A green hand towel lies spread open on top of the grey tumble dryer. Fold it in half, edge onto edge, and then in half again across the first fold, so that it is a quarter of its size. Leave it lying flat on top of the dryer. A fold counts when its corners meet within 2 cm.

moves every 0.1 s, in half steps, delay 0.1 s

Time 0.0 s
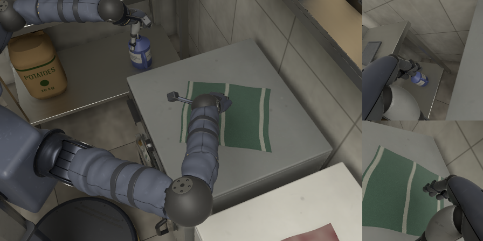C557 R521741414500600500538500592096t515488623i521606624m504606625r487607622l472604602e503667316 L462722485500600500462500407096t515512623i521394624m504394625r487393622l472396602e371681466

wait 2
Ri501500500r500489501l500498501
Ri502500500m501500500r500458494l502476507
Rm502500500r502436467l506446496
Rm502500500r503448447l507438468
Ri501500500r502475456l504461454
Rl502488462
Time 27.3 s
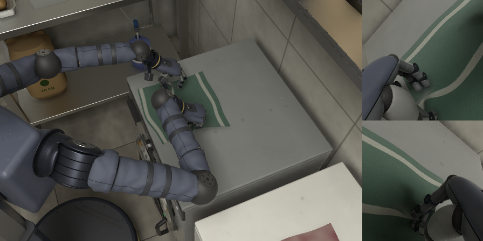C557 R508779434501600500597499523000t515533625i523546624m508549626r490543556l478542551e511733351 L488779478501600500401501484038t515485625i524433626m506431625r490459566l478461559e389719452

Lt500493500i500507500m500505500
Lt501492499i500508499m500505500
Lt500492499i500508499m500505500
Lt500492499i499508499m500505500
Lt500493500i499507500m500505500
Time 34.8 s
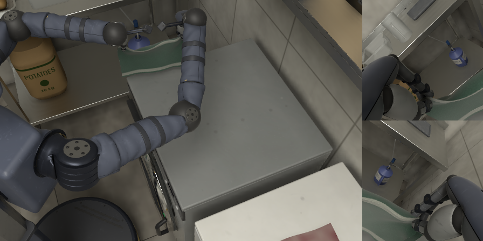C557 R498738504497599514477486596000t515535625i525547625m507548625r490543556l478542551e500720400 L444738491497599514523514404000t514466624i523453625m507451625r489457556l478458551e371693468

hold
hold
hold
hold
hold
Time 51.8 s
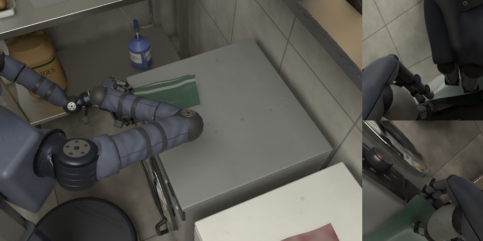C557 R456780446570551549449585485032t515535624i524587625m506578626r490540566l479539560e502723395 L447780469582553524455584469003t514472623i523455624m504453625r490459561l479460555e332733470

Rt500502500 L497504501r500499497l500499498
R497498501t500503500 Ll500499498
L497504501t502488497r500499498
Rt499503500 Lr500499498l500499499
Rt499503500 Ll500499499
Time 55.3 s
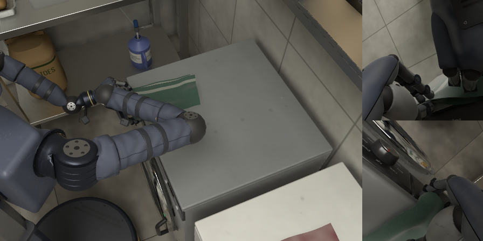C557 R461781448570551550449585485074t515502624i524592625m507591626r490540566l478539560e504722393 L447780469582553524455584469002t514471624i523455624m504453626r490457556l478458551e332733470

R500468500i500498500
R499470502
R500476500
R500480500
R499488502
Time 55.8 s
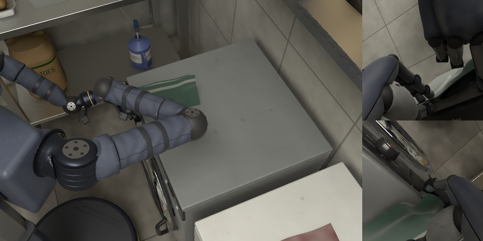C557 R461773448570551550449585485074t515502624i524591625m507591626r490540566l478539560e505719393 L447780469582553524455584469002t514471624i523455624m504453626r490457556l478458551e332733470

hold
hold
hold
hold
R493500496 L496500500
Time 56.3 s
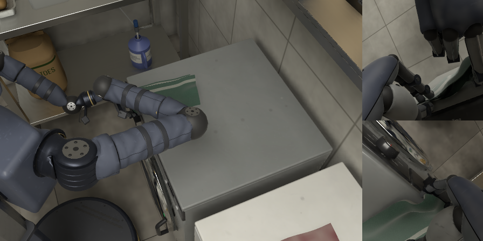C557 R461771448570551550449585485074t515502624i524591625m507591626r490540566l478539560e505718394 L447780469582553524455584469002t514471624i523455624m504453626r490457556l478458551e332733470

R487500495 L491498499
R482504494 L488494497
R482510494 L485492498e490490506
R487518495 L486492501m501507496e490488506
R495522497 L488490500
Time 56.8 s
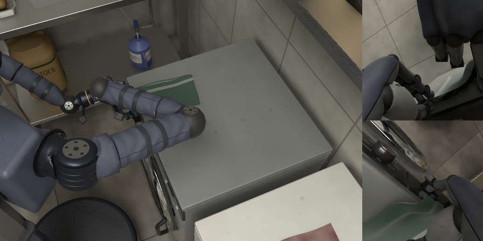C557 R457772447571551549449585485074t515502624i524591625m507591626r490540566l478539560e504720395 L445778468581553524455584469000t514470624i523455624m504454625r490457556l478458551e330732471

R502524501 L492494498
R506522501 L497496498
R504514500
hold
hold
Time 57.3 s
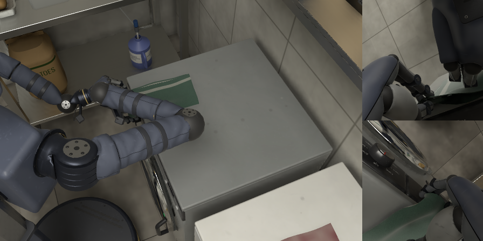C557 R458778447571551549449585485074t515502624i524591625m507591626r490540566l478539560e503722395 L443777468581553524455584469000t514469623i523455624m505455625r490457556l478458551e328731471

L497500501
hold
hold
R501504503t500503500i500497500m500498500
R501508505t500506500i500494500m500495500
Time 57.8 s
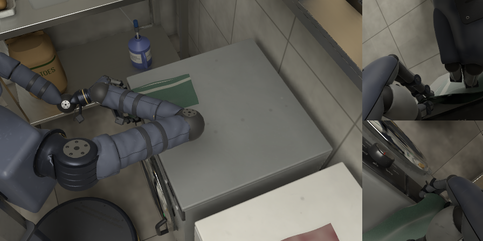C557 R457778447570551549449585485074t515502624i524591625m507591626r490540566l478539560e503722395 L443777468581553524455584469000t514469623i523455624m505455625r490457556l478458551e328731471

R503506506
R506502506t500506500i500495500m500495500
R504496505t500505500i500495500m500495500
R501492503t500505500i500495500m500495500
R497490501t500505500i500495500m500495500
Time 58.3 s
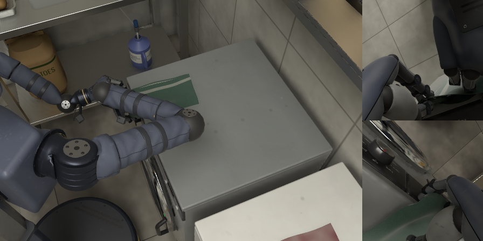C557 R459779449570551549449585485060t515510624i524583625m506585626r490540566l478539560e503722395 L443777468581553524455584469000t514469623i523455624m505455625r490457556l478458551e328731471

R496490500t500504500i500495500m500495500
R496490500t500504500i500495500m500495500
R496492500t500504500i500495500m500494500
R497494498t500504500i500495500m500494500
R497494498t500504500i500495500m500494500
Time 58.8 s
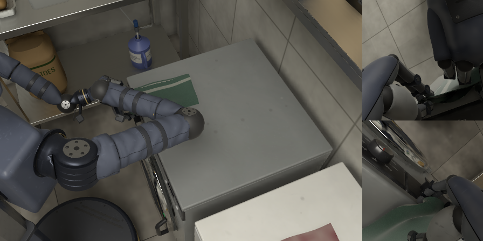C557 R458776449570551550449585485046t515516624i524576625m506577626r490540566l478539560e503721396 L443777468581553524455584469000t514469623i523455624m505455625r490457556l478458551e328731471

R497498498t500504500i500495500m500494500
Rt500504500i500495500m500494500
R497502498t500504500i500495500m500494500
R497502498t500504500i500495500m500494499
R497504498t500504500i500495500m500494499
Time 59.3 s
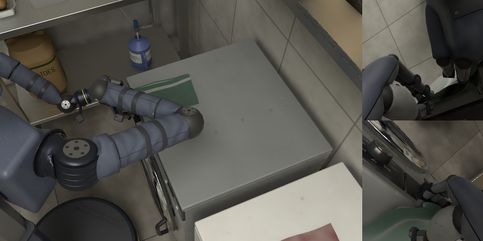C557 R457776448570551549449585485032t515522624i524568625m506568626r490540566l478539560e503721396 L443777468581553524455584469000t514469623i523455624m505455625r490457556l478458551e328731471

R496506500t500504500i500495500m500494500
R496506500t500504500i500495500m500495500
R497504498t500504500i500495500m500495500
R497504498t500505500i500495500m500494500
R497506498t500505500i500495500m500495500
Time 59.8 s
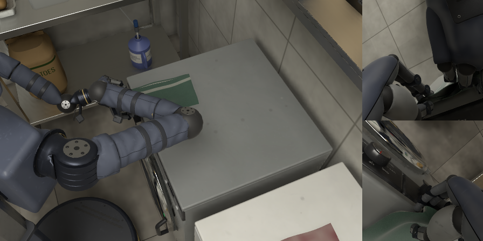C557 R456777448570551549449585485018t515527624i524561625m506560625r490540566l478539560e502722397 L443777468581553524455584469000t514469623i523455624m505455625r490457556l478458551e328731471

R498506499t500505500i500495500m500495500
R498504499t500505500i500495500m500494500
R496504500t500505500i500495500m500494500
R496506500t500505500i500494500m500494500
R497506498t500505500i500494499m500494499
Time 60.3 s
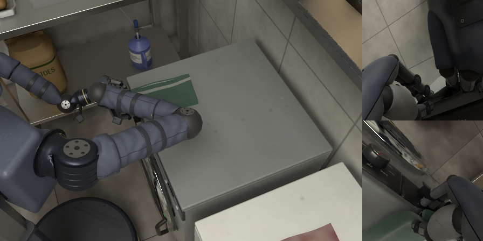C557 R455779448570551550449585485004t515534625i524553626m507552626r490540566l478539560e501723397 L443777468581553524455584469000t514469623i523455624m505455625r490457556l478458551e328731471

R497504498t500506500i500495499
R497504498t500504499i499498499m499496498
R497504498t500511497i498495498m499493497r500500499l501500499e497496505
Rt501518494i497492497m498491495r500500497l501500497
Rt502521493i497492497m499490495
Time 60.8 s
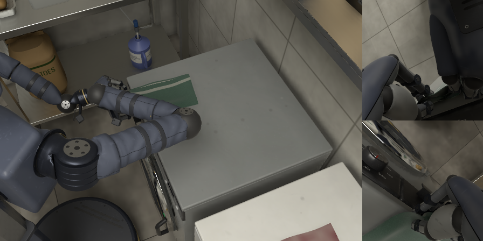C557 R454780447571551549449585485001t515533626i524549625m507549626r490540566l479539560e501724397 L443777468581553524455584469000t514469623i523455624m505455625r490457556l478458551e328731471

R498502499r500500497
Rr500500497l501500497
R500500500r500500497
Rr500500497
Rr500500497l500500498
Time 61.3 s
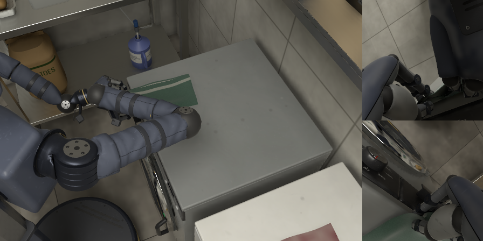C557 R454780447570551549449585485000t515534625i523549625m508549626r490540561l479539555e501724398 L443777468581553524455584469000t514469623i523455624m505455625r490457556l478458551e328731471

R498494499498500503500l500500498 L502496501498500503500
R497482498496500511500r500501497l500500498 L504490500496500511500
R496462500493500524500l500501498 L505474503493500524500
R497442498490500538500 L508452502491500536500e509410528
R498432499487500546500r499501499 L507436500487500546500e523368532
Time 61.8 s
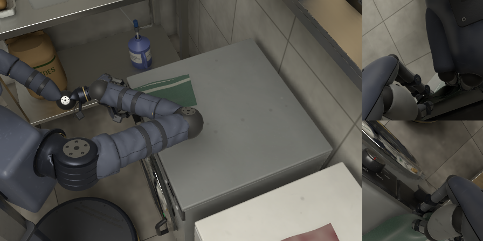C557 R453778447567556548444581483000t515534625i523549625m508549627r491540558l479540553e503721395 L443776469578559522450580467000t514469623i523455624m505455625r490457556l478458551e328726473

R501432498486500548500l500501499 L506432497487500550500e535344523
R504436500485500549500r499501499 L504432498486500552500
R510438503485502549500r500502499l500501499 L506434501486500552500e569304477
R516440505485502549500 L512436503484500551500
R522446506488500544500 L518442508487498546500
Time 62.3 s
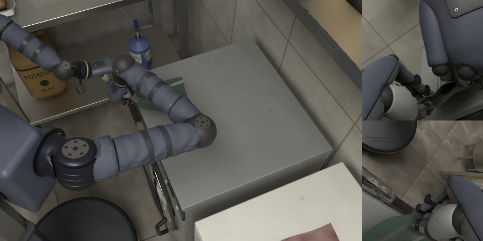C557 R452760447532587538414543474000t515534625i523549625m508549627r490542556l478541551e511714383 L444758468542590512419543459000t514470624i523455624m505456624r490457556l478458551e339683476

R525456508492500534500 L523450509491498536500e578366418
R518474506495500520500 L518466506493498519500t502489497
hold
L498498503499500502500
R497500501
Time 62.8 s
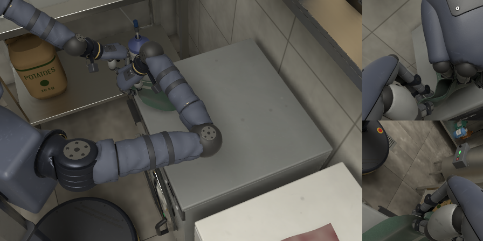C557 R456750448508595532406517472000t515534625i523549625m508549627r490543556l478542551e514713377 L448748469517598505412517456000t514470624i523455624m505456624r490457556l478458551e355655461

hold
hold
hold
hold
L497500501
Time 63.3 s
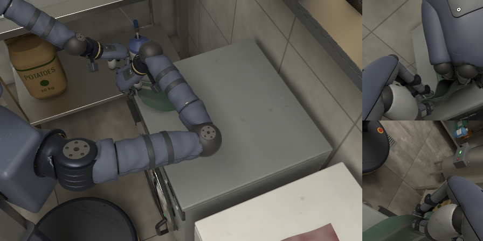C557 R456750448508595531406517472000t515534625i523549625m508549627r490543556l478542551e514713377 L448748470517599505412517456000t514470624i523455624m505456624r490457556l478458551e355654460

R500500500 L500502500
R510514499497502512500 L517522503501504503500e517524510
R522532499493504528500 L537550508500508504500e536552518
R532544500489506535500 L551560511499510506500e547560516
R537546501488506537500 L556552514500510507500e554552503
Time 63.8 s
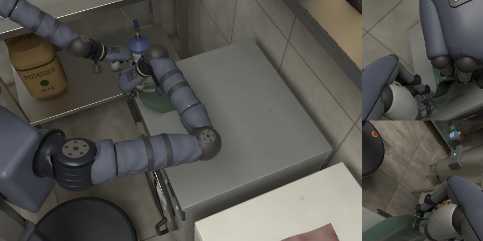C557 R458754448499596529404507473000t514535625i523549625m508549627r490543556l478542551e514715374 L451753470515599504410515459000t514470624i523456624m505456624r490457556l478458551e359659462

R546550504490506538500 L560552516500508507500e560552496
R559556506491506536500 L563556516500508507500e565562492
R567550509490506533500 L564548517500510507500e559564490
R569536512488506532500 L566532518500510504500e538576502
R569526512488504532500 L567522520501508503500e520602514
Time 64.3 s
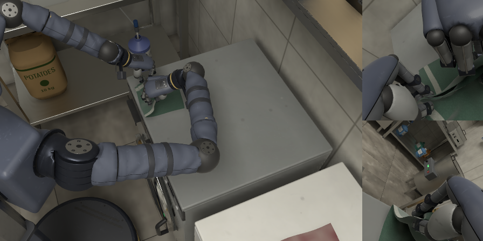C557 R471767449467592520406471480000t514535625i523549625m508549627r490543556l478542551e513724371 L467768474508600502406508467000t515470624i523456624m505456624r490457556l478458551e376675461

R572518512488504532500 L569520521500508504500e523620504
R567516511486506531500 L560518521499510506500e536606486
R554518511488506528500 L546518517500510504500
R541518510490504524500 L536516514502508504500e538564467
R530514508492502514500 L526512511501504503500e536552466
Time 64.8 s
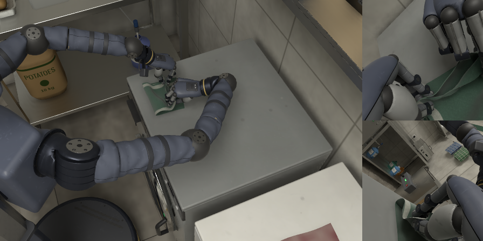C557 R488773452441579512420442489000t514535625i523548625m509549627r490543556l478542551e506730384 L484773479503600500403503475000t515470624i523455624m505457624r490457556l478458551e384702459

R519510507495500504500 L517510510e527534469
R511504502 L509506505e514520485
R505502499 Le504506498
hold
L499498502
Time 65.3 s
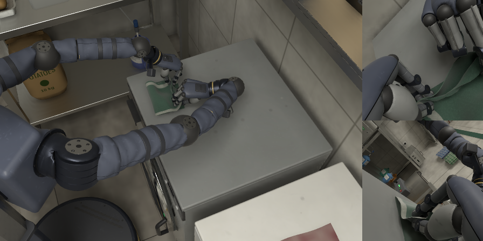C557 R492775453435575510424436491000t514535625i523548625m509550627r490543556l478542551e500731395 L489776480502600500403501477000t515470624i523455624m505457624r490457556l478458551e390710453

hold
hold
hold
L498500508
Ri499493497m497490494 L496500511i498504498
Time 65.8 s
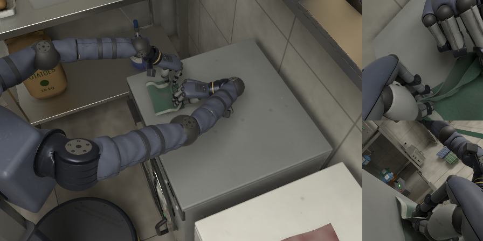C557 R492775453435575510424436491000t514535625i523548625m509550627r490543556l478542551e499731395 L489776480502600500403502477000t515470624i523455624m505457624r490457556l478458551e390710453

R500500500t502513496i500499499m498497496r500499502l500499501 L497500510t501493498i500498500m501497499r500500502l500501501
Rt501500498i501511502m498509499r500499503l501498505 Lt500499500i502487502m501485501r500502506l501501503
Rt501492499i501520501m499516499r500498508l501498507 Lt499504501i501478502m501476503r500502505l501503506
Rt502489499i501520500m499517499r500499505l501499507 Lt498506501i501479501m500482501r500502507l501502507
Ri500515498 Li500486500m500488501
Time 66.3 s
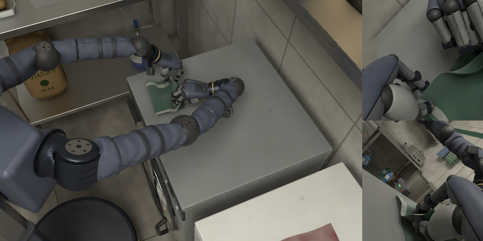C557 R492775453435576510424436491006t515535624i524555627m507557626r490541560l479540555e500731395 L488776482502600500403502477010t516469624i525445626m506444625r490459561l479460554e390711453

Rt500496500i500507499r500500502l500500502 Li499495500r500500504
Ri500502500 Lt500501500l500500501
Rr500500502 Lm500499500l500500501
Rr500500502
hold
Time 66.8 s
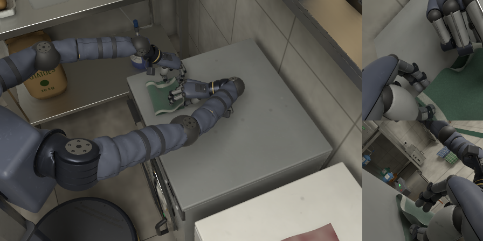C557 R492775453435576510424436491029t515525624i524569625m507569625r490541564l479539559e500731395 L488776482502600500403502477028t515475624i524432626m506432626r490460566l479461559e390711453

R500498500
hold
R502496501 L500498500501500498500
R503496502 L504498500502500497500e495508501
R510498503500504493500 L508500502502500492500e496516502
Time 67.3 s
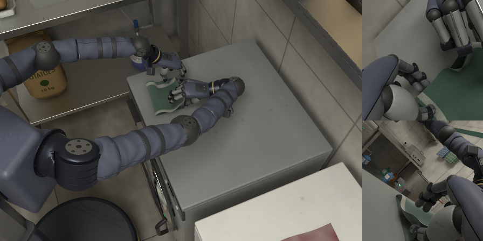C557 R493774453435576510424436491028t515525624i524569625m507569625r490541566l479539559e500730395 L488776482502600501403502477028t515475624i524432626m506432625r490460566l479461560e390711453

R516498505496510486500 L511500504503500488500e493514505
R523496504497514482500 L513494505504500486500e492510507
R526492506496516479500 L515486502503500488500e491508504
R525482508496520475500e539472449 L509476501502500492500e493500508
R522470506497522473500e543464435 L500464500e487490514
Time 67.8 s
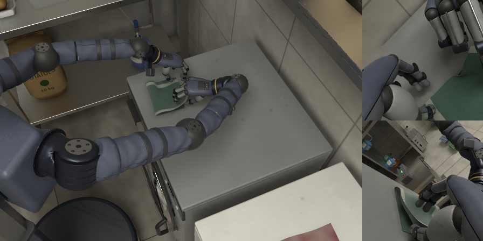C557 R498774455447584513416446500028t515525624i524569625m507569625r490541566l479539559e504727389 L492774483512599503403513477028t515475624i524432626m506432625r490460566l479461560e388714454

R517450503498524471500 L488442497e476474530
R512432503501526470500 L476428493e458460540
R506416501503526471500 L459418490e441450549
R502406501503526474500 L446418485e434450550
R500408500506524478500 L437428482e432464546
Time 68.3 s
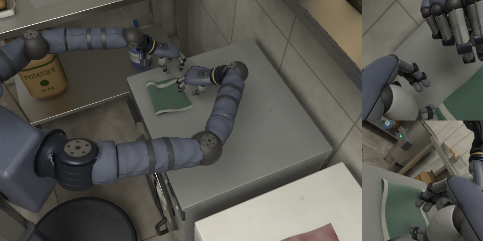C557 R504759457476595521407471522028t515525624i524569625m507569625r490541566l479539559e515716371 L488758482514599504404514477028t515475624i524432626m506432625r490460566l479461560e379706463

R497422498506520482500 L438444483e432478537
R497456498503510490500 L462468490
R500484500502502497500 L489488496
R502500501500500500500
R502502501
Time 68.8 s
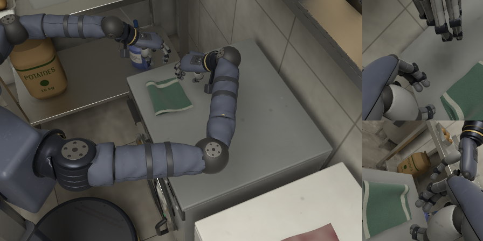C557 R504743457492596527408483534028t515525624i524569625m507569625r490541566l479539559e518708362 L476745479514599504404515477028t515475624i524432626m506432625r490460566l479461560e366699471

hold
hold
hold
R497500501 L497500501
hold
